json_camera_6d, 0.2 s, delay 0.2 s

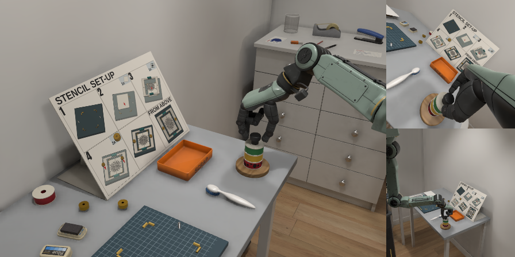R 176 18 1049, 0 87 49, -94 -17 30, 22, tips 20 28 149, 20 84 150, 8 53 87, -13 49 79. Camera 658, 0 -86 -50
{"arm": {"position": [0.176, 0.018, 1.049], "rotation": [-0.343, 0.463, -0.817, -0.939, -0.166, 0.301], "gripper": 0.022, "thumb": [0.020, 0.028, 0.149], "index": [0.020, 0.084, 0.150], "middle": [0.008, 0.053, 0.087], "ring": [-0.013, 0.049, 0.079]}}

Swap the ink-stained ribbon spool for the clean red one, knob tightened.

{"arm": {"position": [0.177, 0.018, 1.049], "rotation": [-0.708, 0.353, -0.612, -0.707, -0.354, 0.613], "gripper": 0.021, "thumb": [0.020, 0.028, 0.149], "index": [0.019, 0.084, 0.150], "middle": [0.008, 0.052, 0.090], "ring": [-0.013, 0.048, 0.079]}}
